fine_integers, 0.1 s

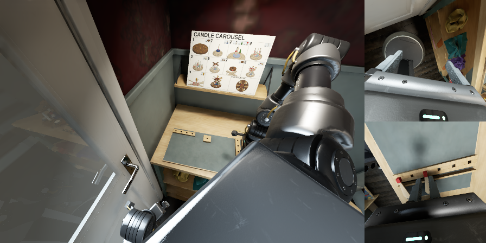R 199 -554 86, 0 0 -100, 61 -79 0, 18. L 252 -19 60, 13 -22 -97, 7 -97 23, 110. Base. Head -38 47. Camera 112 -51 749, 54 -42 -73, -62 -79 0
19909,-55432,8595,-29677,-10172,17,1805,25208,-1943,6009,29043,1299,1806,11000,0,0,0,-6645,8138

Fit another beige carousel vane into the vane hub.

19997,-55402,8123,-29685,-10208,33,1805,25264,-1863,5972,29039,1301,1794,11000,-3,-12,-1,-6642,8138
